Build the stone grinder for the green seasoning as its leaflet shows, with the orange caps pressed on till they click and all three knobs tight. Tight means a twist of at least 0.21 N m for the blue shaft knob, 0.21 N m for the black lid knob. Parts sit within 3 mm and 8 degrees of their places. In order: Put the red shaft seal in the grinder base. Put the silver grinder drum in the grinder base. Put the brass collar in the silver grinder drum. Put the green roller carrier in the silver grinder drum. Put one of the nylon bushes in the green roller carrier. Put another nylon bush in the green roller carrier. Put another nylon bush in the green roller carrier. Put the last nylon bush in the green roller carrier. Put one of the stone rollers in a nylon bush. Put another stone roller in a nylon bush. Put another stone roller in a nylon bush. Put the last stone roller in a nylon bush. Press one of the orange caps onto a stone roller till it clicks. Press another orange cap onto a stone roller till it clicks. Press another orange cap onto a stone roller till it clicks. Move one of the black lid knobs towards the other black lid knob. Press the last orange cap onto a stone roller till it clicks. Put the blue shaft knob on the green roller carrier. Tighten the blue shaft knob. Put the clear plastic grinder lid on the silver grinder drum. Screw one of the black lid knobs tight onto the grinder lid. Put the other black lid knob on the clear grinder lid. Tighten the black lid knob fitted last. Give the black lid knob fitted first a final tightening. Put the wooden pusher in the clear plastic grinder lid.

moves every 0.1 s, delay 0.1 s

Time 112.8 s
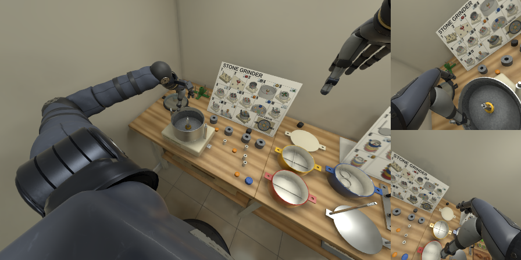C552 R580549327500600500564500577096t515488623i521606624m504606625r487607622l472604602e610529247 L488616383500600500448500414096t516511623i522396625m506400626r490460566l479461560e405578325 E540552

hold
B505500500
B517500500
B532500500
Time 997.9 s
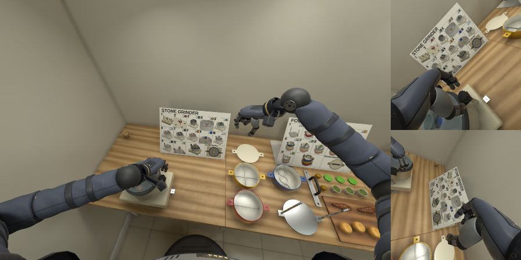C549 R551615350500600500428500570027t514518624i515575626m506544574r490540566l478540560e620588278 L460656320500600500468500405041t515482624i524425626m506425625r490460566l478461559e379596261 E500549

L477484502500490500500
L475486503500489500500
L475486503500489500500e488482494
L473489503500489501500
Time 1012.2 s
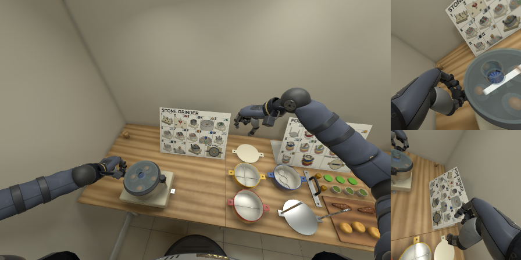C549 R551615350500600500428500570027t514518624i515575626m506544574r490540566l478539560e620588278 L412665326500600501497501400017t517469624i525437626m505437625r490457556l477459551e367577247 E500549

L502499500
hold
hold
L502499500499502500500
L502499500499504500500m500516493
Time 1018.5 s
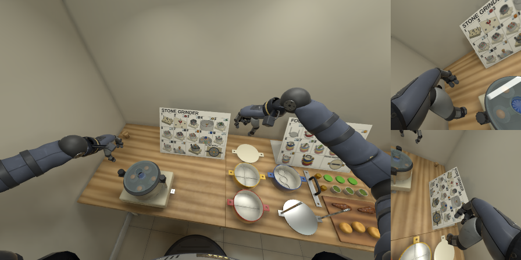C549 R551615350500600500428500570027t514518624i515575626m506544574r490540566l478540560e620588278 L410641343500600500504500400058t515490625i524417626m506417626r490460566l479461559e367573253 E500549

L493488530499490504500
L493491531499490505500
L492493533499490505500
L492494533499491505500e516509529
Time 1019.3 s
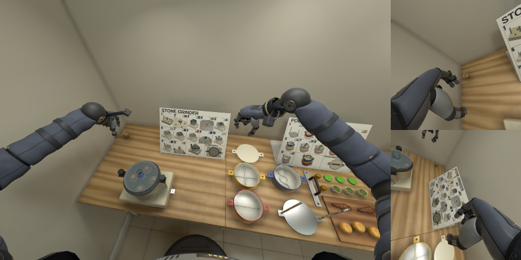C549 R551615350500600500428500570027t514518624i515575626m506544574r490540566l478540560e620588278 L403634370487599495532499405058t515490625i524417626m506417626r490460566l479461559e380582277 E500549

L495496518499495504500
L497497511500497503500
L499499505
hold
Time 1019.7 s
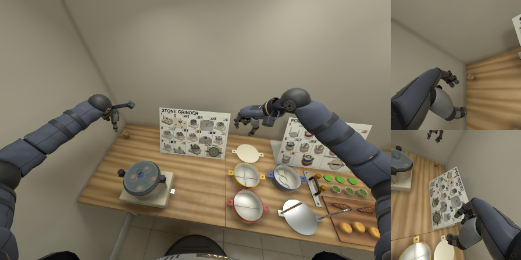C549 R551615350500600500428500570027t514518624i515575626m506544574r490540566l478540560e620588278 L401633375484598493537499407058t515490625i524417626m506417626r490460566l479461559e384582282 E500549

L500500500
hold
hold
R499500500 L499500499500499500500 B500500499
R498500500 L498500498 B500500497
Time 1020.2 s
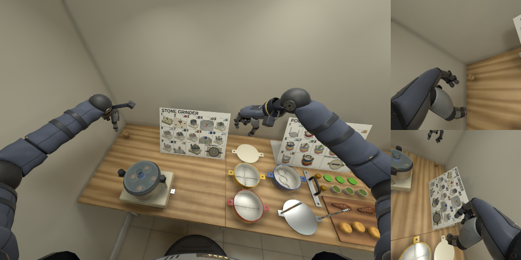C549 R551615350500600500428500570027t514518624i515575626m506544574r490540566l478540560e620588278 L401633375484598493537500407058t515490625i524417626m506417626r490460566l479461559e384583282 E500549

R498499500 L497499498 B500500495
R498499501500499500500 L497499498 B500500494
R496500502 L496500497500499500500 B500500492
R494501502500499500500 L494500496 B500500490
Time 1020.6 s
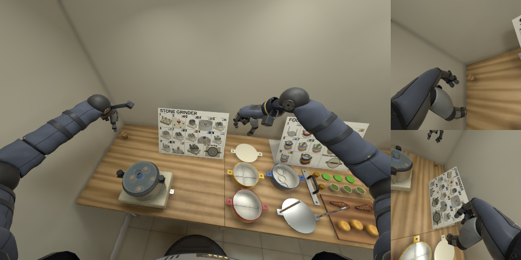C549 R549615351500600500428500569027t514518624i515575626m506544574r490540566l478540560e619588279 L399633374484598493538500408058t515490625i524417626m506417626r490460566l479461559e383582281 E500549

R493500502500498500500 L492500495500498500500 B500500488
R492500503500498500500 L489500493 B500500487
R490500503500498500500 L488500491500498500500 B500500486
R488500504500497500500 L486500490500497500500 B500500485
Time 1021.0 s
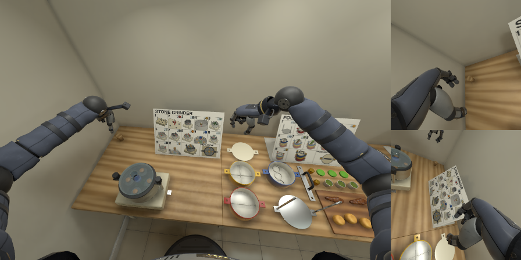C549 R546615352500600500426500567027t514518624i515575626m506544574r490540566l478540560e616589282 L395633371484598492541500409058t515490625i524417626m506417626r490460566l479461559e381582278 E500549

R487499504500497500500 L485500490500497500500 B500500483
R485499504500497500500 L484500489500497500500 B500500481
R485500505500497500500 L483499488500497500500 B500500480
R483500505500497500500 L481499486500496500500 B500500480
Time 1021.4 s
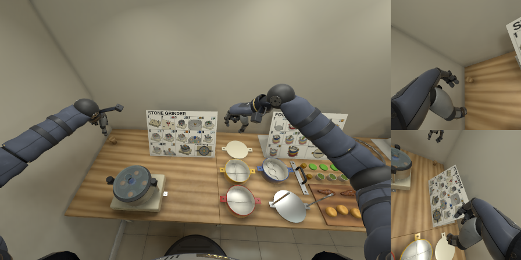C549 R540615353500600500423500564027t514518624i515575626m506544574r490540566l478540560e612590286 L389633367484598492544500410058t515490625i524417626m506417626r490460566l479461559e378581274 E500549

R482500504500496500500 L480500484500496500500 B500500479
R481500504501496500500 L479500483500496500500 B500500478
R479500504501496500500 L479500482500496500500 B500500477
R479500504500496500500 L478500481500496500500 B500500477
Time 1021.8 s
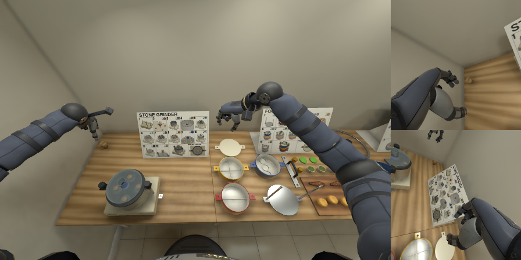C549 R532615355500600500420500560027t514518624i515575626m506544574r490540566l478540560e607591291 L380633360485598491550500413058t515490625i524417626m506417626r490460566l479461559e373578267 E500549

R479499505500495500500 L478500480500496500500 B500500476
R478499505500495500500 L478500480500495500500 B500500476
R477500503500495500500 L478500479499495500500 B500500476
R477500503500496500500 L478500478499495500500 B500500476
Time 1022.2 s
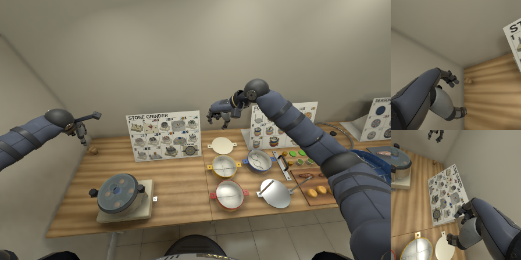C549 R523615357501600500416501554027t514518624i515575626m506544574r490540566l478540560e599591296 L371633351485598490555500417058t515490625i524417626m506417626r490460566l479461559e369574259 E500549

R477500503500496501500 L478499478500495500500 B500500475
R477500502500495501500 L479499478500495500500 B500500476
R476500501501495500500 L479500477500495500500 B501500476
R476499501501495500500 L479500476500495500500 B501500477
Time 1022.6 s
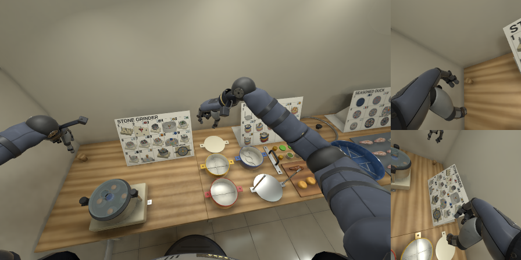C549 R513615358500600500412500547027t514518624i515575626m506544574r490540566l478540560e591592301 L361633342486598489562500421058t515490625i524417626m506417626r490460566l479461559e365568251 E500549

R477500502500495500500 L480500476500495500500 B500500477
R477500501500495500500 L481500477500496499500 B500500478
R478500499500496500500 L482500476500496500500 B500500479
R479499499500496500500 L482499476500495500500 B500500480
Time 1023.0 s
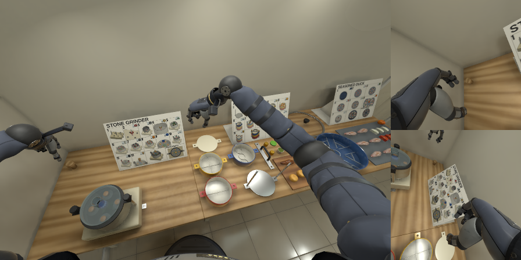C549 R501615359500600500408500540027t514518624i515575626m506544574r490540566l478540560e582591305 L352633330487598488567500426058t515490625i524417626m506417626r490460566l479461559e363559242 E500549

R480500499500496500500 L484500478500496500500 B500500481
R480500499500496500500 L485500479500496500500 B500500483
R481500500500496500500 L486500480499496500500 B500500484
R483500499501496500500 L487499481500496500500 B500500485
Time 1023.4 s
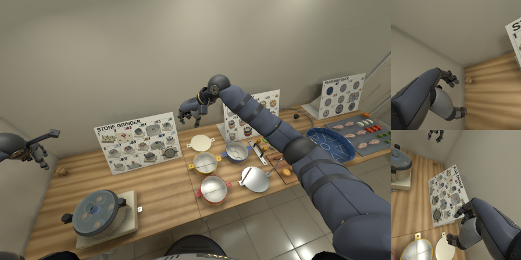C549 R492615359501600500406501534027t514518624i515575626m506544574r490540566l478540560e575590307 L345633321488598487572500431058t515490625i524417626m506417626r490460566l479461559e363552236 E500549

R484500498501497501500 L489500482500497500500 B500500486
R486499498500497501500 L490500483500497500500 B500500488
R487499499500497500500 L491500484500497500500e501491491 B500500490
R488500499500498500500 L491499486e501494492 B500500492
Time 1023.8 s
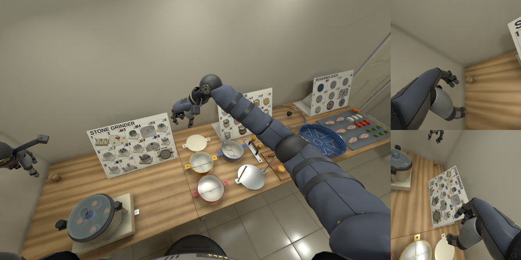C549 R487614358500600500405500530027t514518624i515575626m506544574r490540566l478540560e571590309 L341633314488598487575500434058t515490625i524417626m506417626r490460566l479461559e363547233 E500549

R489500499500498500500 L493500489500498500500 B500500493
R491499499 L494499490 B500500495
R494500499500499500500 L496500492499499500500 B500500496
R496500499500499500500 L497500493500499500500
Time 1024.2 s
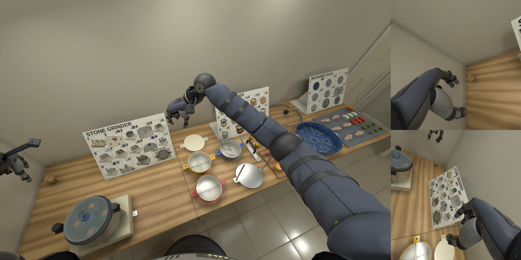C549 R482614358500600500404500528027t514518624i515575626m506544574r490540566l478540560e567589309 L338633309489598487577500436058t515490625i524417626m506417626r490460566l479461559e363544230 E500549

R496500499 L498500495500499500500
R497500499500499500500 L498499496500499500500
R498500499 L498499497
R499500500
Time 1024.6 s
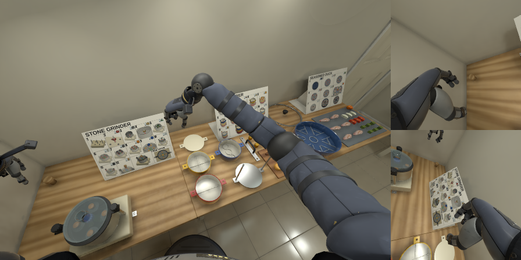C549 R481614357500600500404500526027t514518624i515575626m506544574r490540566l478540560e566588310 L337633307489598486577500437058t515490625i524417626m506417626r490460566l479461559e364542229 E500549

hold
L500500500
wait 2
R500501500
R500504500e500504500 L500504500e500504500
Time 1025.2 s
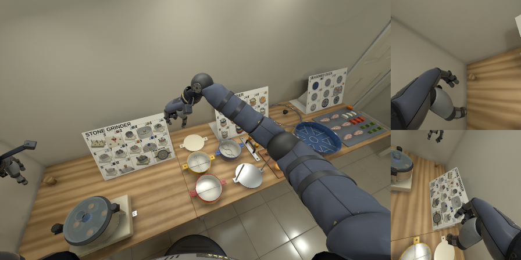C549 R481614357500600500404500526027t514518624i515575626m506544574r490540566l478540560e565588310 L337633307489598486577500437058t515490625i524417626m506417626r490460566l479461559e364542229 E500549

R500510500e500510500 L500510500e500511500
R500516500e500517500 L500516500e500517500
R500521500e500521500 L500521500e500521500
R500526500e500524499 L500526500e500524501
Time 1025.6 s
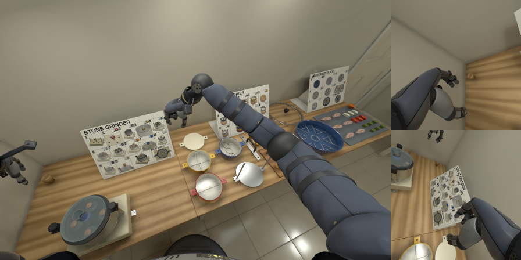C549 R480615357500600500404500526027t514518624i515575626m506544574r490540566l478540560e565589310 L337633307489598486578500437058t515490625i524417626m506417626r490460566l479461559e363542230 E500549

R501526500e500523499 L501525500e500523502
R501522500e500521499 L501522500e500521501
R500518500e500519500 L501519500e500519500
R500518499e500519500 L500519500e500519500
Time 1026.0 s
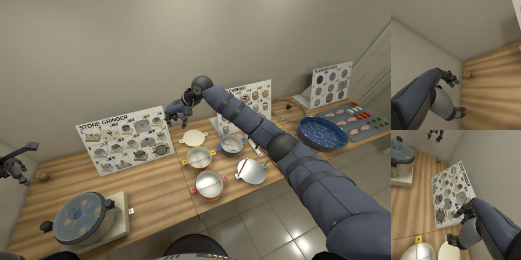C549 R481616357500600500404500526027t514518624i515575626m506544574r490540566l478540560e565588309 L337634307489598486577500437058t515490625i524417626m506417626r490460566l479461559e363542230 E500549

R500518499e500519500 L500518500e500519500
R500519500e500519500 L500519500e500519500
R500520500e500520500 L501520499e500519500
R500520500e500520500 L501520500e500520500
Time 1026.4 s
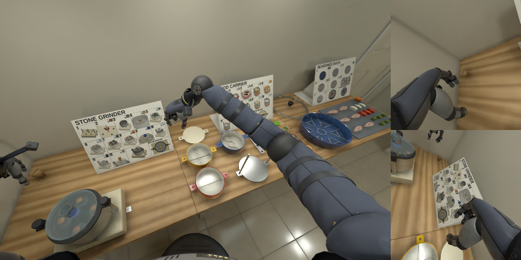C549 R480616357500600500404500526027t514518624i515575626m506544574r490540566l478540560e565588309 L337634307489598486578500437058t515490625i524417626m506417626r490460566l479461559e363542230 E500549

R501519500e500519500 L500519500e500520499
R501517500e500518500 L500517500e500518500
R500517500e500518500 L500517500e500517500
R500518500e500518501 L500518500e500518500
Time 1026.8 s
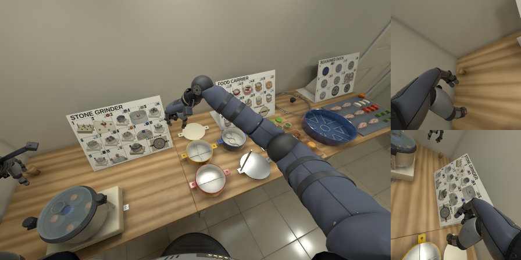C549 R481616357500600500404500526027t514518624i515575626m506544574r490540566l478540560e565589309 L337634307489598486577500437058t515490625i524417626m506417626r490460566l479461559e363542230 E500549

R500518500e500519501 L500518500e500519499
R500514500e500518501 L500514500e501518497
R500508500e500512501 L501508500e500511498
Le500504499
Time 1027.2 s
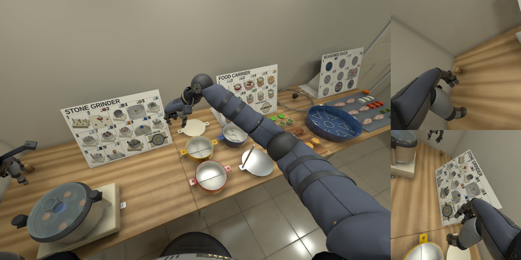C549 R480614357500600500404500526027t514518624i515575626m506544574r490540566l478540560e565588310 L337633307489598486577500437058t515490625i524417626m506417626r490460566l479461559e364541230 E500549

L500500499
hold
hold
hold
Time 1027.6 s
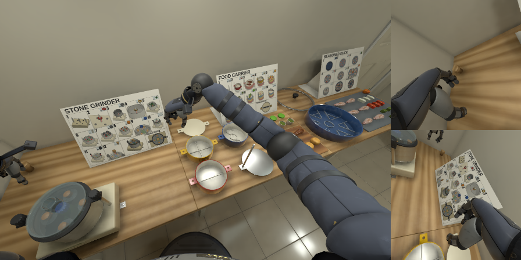C549 R480614358500600500404500526027t514518624i515575626m506544574r490540566l478540560e565589310 L337633307489598486578500437058t515490625i524417626m506417626r490460566l479461559e363542229 E500549

L498501501
L495501503
L491502505
L489504507
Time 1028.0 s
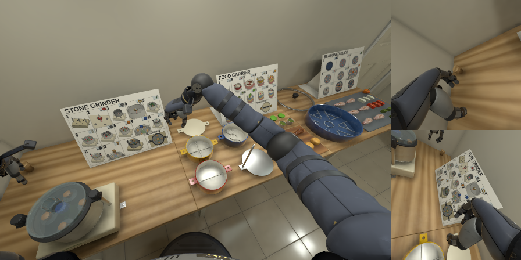C549 R480614357500600500404500526027t514518624i515575626m506544574r490540566l478540560e565589310 L335633308489598486577500437058t515490625i524417626m506417626r490460566l479461559e363543230 E500549

L486504509
L483504511
L483505511
L483505511
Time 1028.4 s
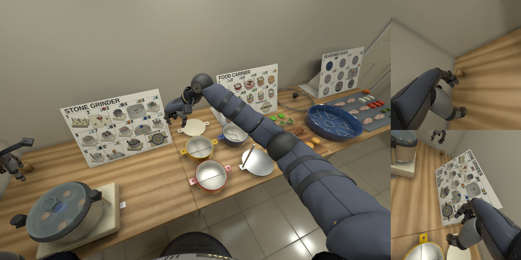C549 R480614357500600500404500526027t514518624i515575626m506544574r490540566l478540560e565589310 L328636312489598486577500437058t515490625i524417626m506417626r490460566l479461559e363548234 E500549

L482505511
L482505511
L482504511
L483504511
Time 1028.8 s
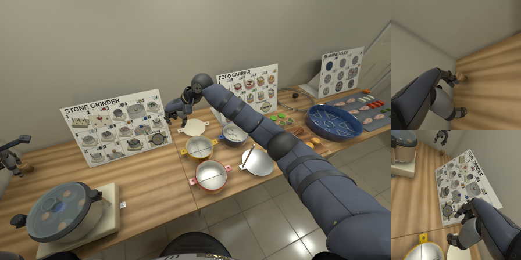C549 R480614357500600500404500526027t514518624i515575626m506544574r490540566l478540560e565589310 L320638317489598486577499437058t515490625i524417626m506417626r490460566l479461559e363555238 E500549

L483505510
L483505510
L483505510
L483506511
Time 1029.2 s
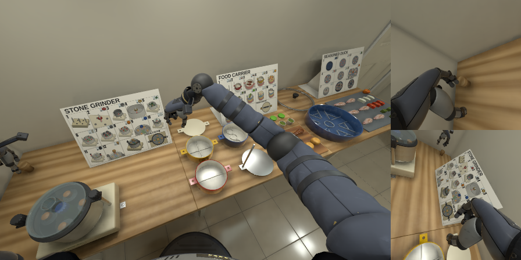C549 R480614357500600500404500526027t514518624i515575626m506544574r490540566l478540560e565589310 L313640321489598486578499437058t515490625i524417626m506417626r490460566l479461559e363560242 E500549

L483507511
L483508511
L484510510
L486511509
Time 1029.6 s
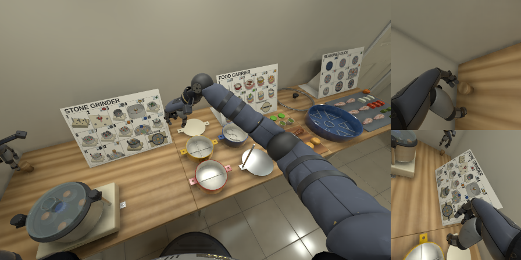C549 R480614357500600500404500526027t514518624i515575626m506544574r490540566l478540560e565589310 L306643326489598486577499437058t515490625i524417626m506417626r490460566l479461559e365567249 E500549

L488511508
L489509507
L492506505
L495504504
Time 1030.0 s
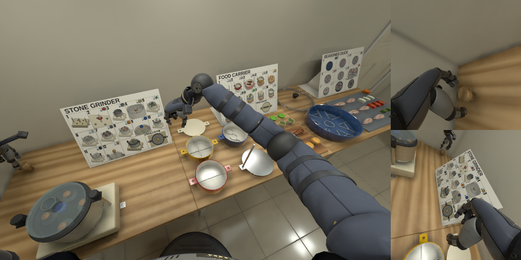C549 R481614357500600500404500526027t514518624i515575626m506544574r490540566l478540560e565589310 L300648329489598486577499437058t515490625i524417626m506417626r490460566l479461559e369575259 E500549

hold
hold
hold
hold
hold
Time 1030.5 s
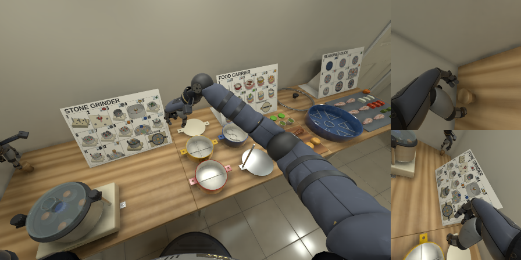C549 R480614357500600500404500526027t514518624i515575626m506544574r490540566l478540560e565589310 L300648330489598486577500437058t515490625i524417626m506417626r490460566l479461559e370576261 E500549

L500501500
L500503500
L500504500
L500504499
L500505499
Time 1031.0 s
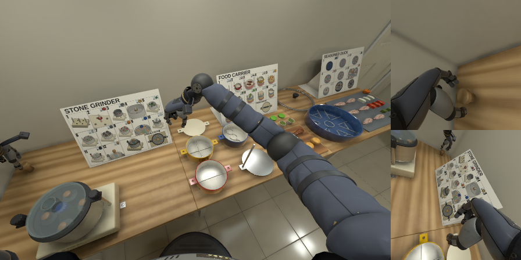C549 R480614357500600500404500526027t514518624i515575626m506544574r490540566l478540560e565589310 L300649330489598486577500437058t515490625i524417626m506417626r490460566l479461559e370577261 E500549

L500505500
L500505500
L501506500
L501506499
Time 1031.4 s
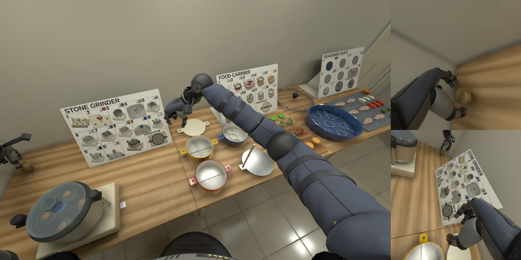C549 R480614357500600500404500526027t514518624i515575626m506544574r490540566l478540560e565589310 L300652330489598486577500437058t515490625i524417626m506417626r490460566l479461559e371578263 E500549

L500505499
L500505500
L500505500
L500505500
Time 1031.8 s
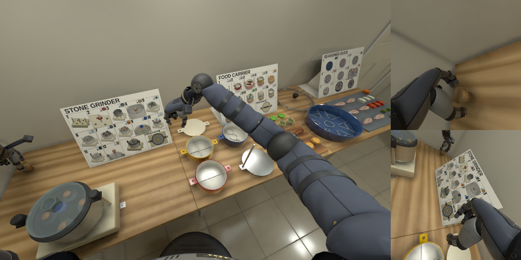C549 R480614357500600500404500526027t514518624i515575626m506544574r490540566l478540560e565589310 L300654330489598486577500437058t515490625i524417626m506417626r490460566l479461559e372579263 E500549

L500505500
L501503500
hold
L500500499
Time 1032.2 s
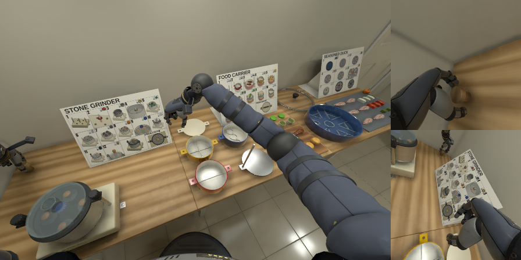C549 R480614357500600500404500526027t514518624i515575626m506544574r490540566l478540560e565589310 L300656330489598486578500437058t515490625i524417626m506417626r490460566l479461559e373581265 E500549

hold
L500500500
hold
hold
hold
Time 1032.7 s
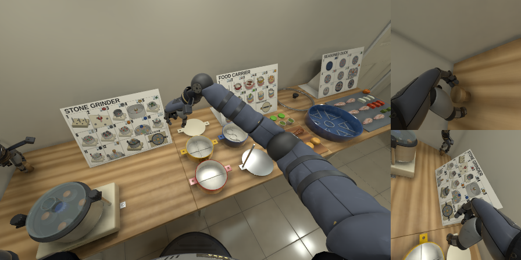C549 R480614357500600500404500526027t514518624i515575626m506544574r490540566l478540560e565589310 L300656329489598486578500437058t515490625i524417626m506417626r490460566l479461559e373581265 E500549

Lt500493500i500505500m500506500
hold
Li500505500m500506500
Lt500496500i500505500m500506500
Lt500496500i500506500m500506500
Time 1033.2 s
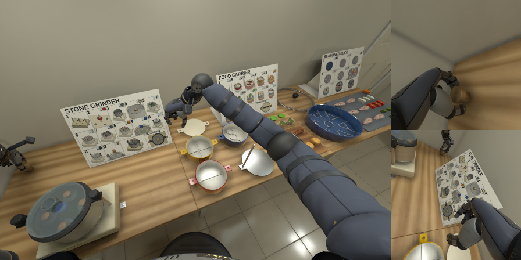C549 R480614357500600500404500526027t514518624i515575626m506544574r490540566l478540560e565589310 L300656330489598486578500437046t515483625i524422626m506423626r490460566l479461559e373581265 E500549

Lt500496500i500506500m500506500
Lt500495500i500506500m500507500
Lt500500499i500506500m500501499
Lt500495499i499502499m500503498
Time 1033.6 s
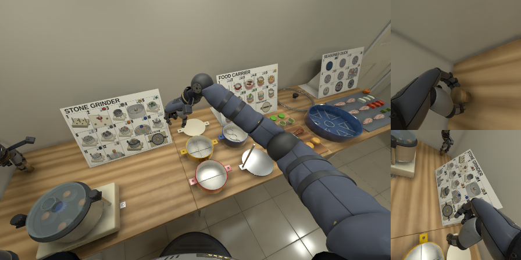C549 R480614357500600500404500526027t514518624i515575626m506544574r490540566l478540560e565589310 L300656330489598486577500437038t515482625i524429626m506429626r490460566l479461559e373581265 E500549

Lt501489498i499503499m500505498r500500498l500500499
Lt501483497i499505499m500507498r500500497l501500497
Lt501483497i499507499r500500497
Lm500508498r500500497l501499497
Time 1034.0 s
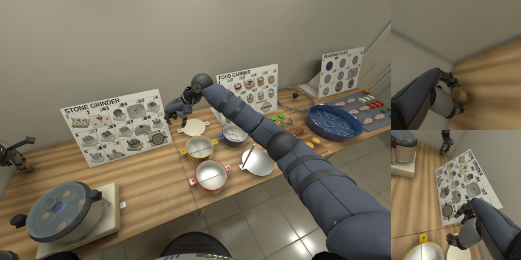C549 R480614357500600500404500526027t514518624i515575626m506544574r490540566l478540560e565589310 L300656330489598486578500437036t515480624i524429626m506429625r490460563l479461557e373581265 E500549

Lt501485497i499508498r500500497
Lr500500497l500500498
Lr500500497l500500498
hold
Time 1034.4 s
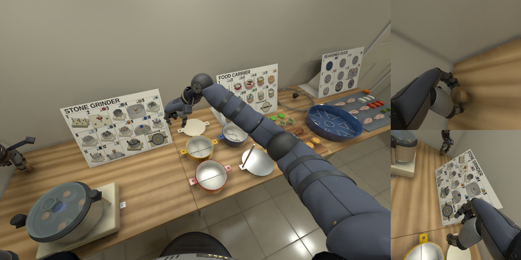C549 R480614357500600500404500526027t514518624i515575626m506544574r490540566l478540560e565589310 L300656330489598486578500437035t515480624i524429625m506429626r490460559l479460554e373581265 E500549

Lr500499498l500499498
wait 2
L501496499r499499498l500499499
L502491499
L502486498
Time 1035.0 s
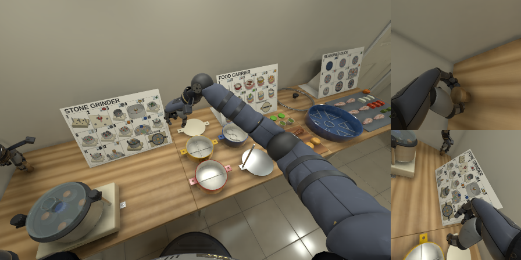C549 R480614357500600500404500526027t514518624i515575626m506544574r490540566l478540560e565589310 L300656330489598486577500437035t515480624i524429625m506429626r490459557l479459552e373580264 E500549

L505482497t500485497r500498499
L511481494
L517484491
L522487488
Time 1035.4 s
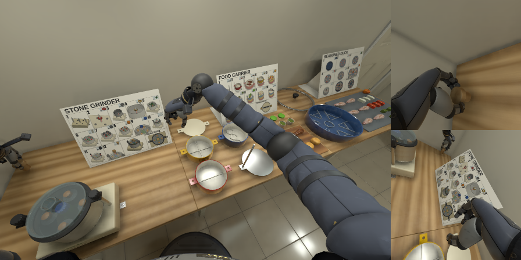C549 R481615357500600500404500526027t514518624i515575626m506544574r490540566l478540560e565589310 L302649328489598486578500437035t515480624i524429625m506429626r490457556l478458551e368574256 E500549

L524488487
L525489487
L524489487
L524489487
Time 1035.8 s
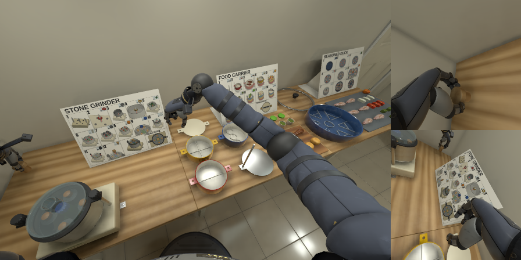C549 R480614357500600500404500526027t514518624i515575626m506544574r490540566l478540560e565589310 L314643322488598487577501437035t515480624i524429625m506429626r490457556l478458551e363562243 E500549

L524489487
L524489487
L524489487
L524490487
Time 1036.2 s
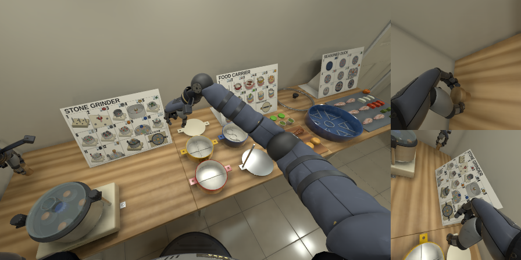C549 R480614357500600500404500526027t514518624i515575626m506544574r490540566l478540560e565589310 L324638317488598487577501437035t515480624i524429625m506429626r490457556l478458551e363552237 E500549

L524490487
L521490489
L518492490
L514494493
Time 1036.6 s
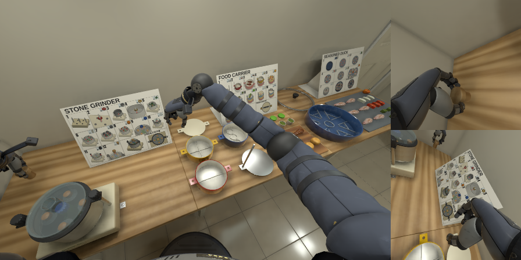C549 R480614357500600500404500526027t514518624i515575626m506544574r490540566l478540560e565589310 L334634312489598487578500437035t515480624i524429625m506429626r490457556l478458551e363545233 E500549

L509496495e501496494
L504498498e500501496
hold
hold
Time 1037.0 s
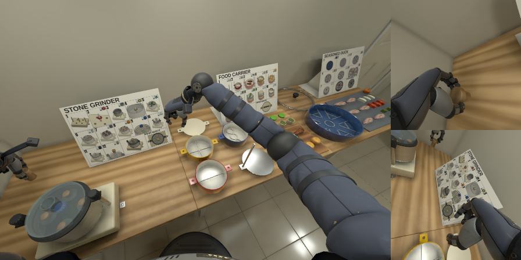C549 R480614357500600500404500526027t514518624i515575626m506544574r490540566l478540560e565588310 L337632310489598486577500437035t515480624i524429625m506429626r490457556l478458551e363544231 E500549

hold
hold
R501497500 L501496500
R500491499e500491500 L501491500t502485497e500490500
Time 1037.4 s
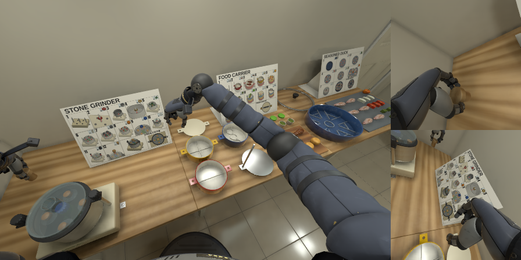C549 R481614357500600500404500526027t514518624i515575626m506544574r490540566l478540560e565588310 L337633310489598486577500437035t515480624i524429625m506429626r490457556l478458551e363544231 E500549

R500484499e500484500 L500484500e500483501
R500479499e500479500 L500478499e500479500
R501475500e500477501 L500474499e500477498
R501473500e500476501 L500473500e500476499
